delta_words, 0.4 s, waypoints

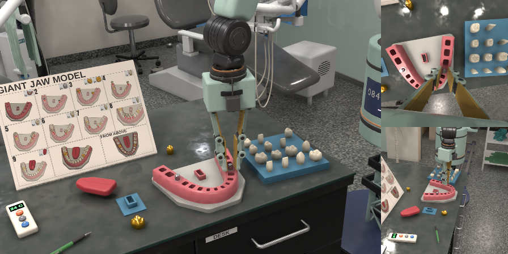R 67 615 1021, 0 100 0, 99 0 12, 21. Base. Camera 689, -3 45 89, 100 6 0

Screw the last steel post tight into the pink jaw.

R up 1 ccw 38 B500500500
